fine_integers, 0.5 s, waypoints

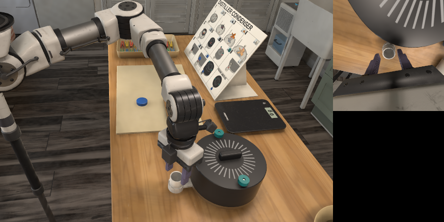R 669 -178 61, 0 0 -100, 57 -82 0, 48. Base. Camera 560 -615 632, 12 77 -63, 99 -12 5
66932,-17788,6057,29921,9442,19,4844,0,0,0

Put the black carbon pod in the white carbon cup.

67903,-9712,13872,29801,9813,-27,5144,-1,0,0
